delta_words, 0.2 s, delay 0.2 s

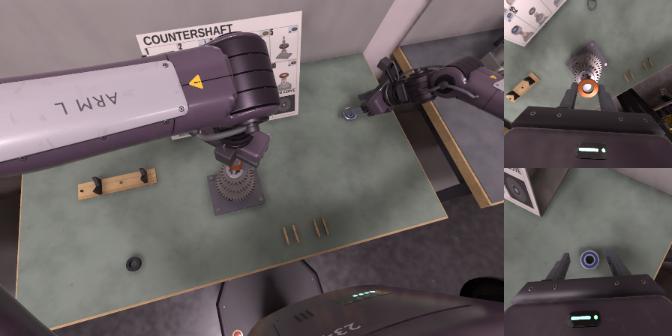R 361 663 470, -37 87 34, 68 0 73, 70. L -10 488 200, 0 100 0, 88 0 -47, 38. Base. Camera 1577, 4 94 35, 100 -5 0

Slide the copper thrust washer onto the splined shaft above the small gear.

R right 0 L left 2 down 2 away 1 close 10 B500500500
